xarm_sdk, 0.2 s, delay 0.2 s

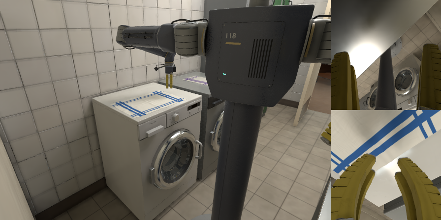R -382 -577 920, 0 0 -100, -87 -50 0, 37. L 465 249 1171, 0 0 -100, 56 -83 0, 110. Camera 789 111 1319, -78 -48 -40, -52 85 -1
right.set_servo_cartesian([-382.4, -576.6, 919.7, 179.8, -0.1, -60.1])
right.set_gripper_position(289)
left.set_servo_cartesian([465.0, 249.4, 1171.4, 180.0, 0.1, 34.2])
left.set_gripper_position(849)

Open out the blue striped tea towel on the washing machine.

right.set_servo_cartesian([-391.2, -571.7, 908.4, 179.8, -0.1, -77.3])
right.set_gripper_position(280)
left.set_servo_cartesian([465.2, 249.3, 1171.4, 180.0, 0.0, 34.2])
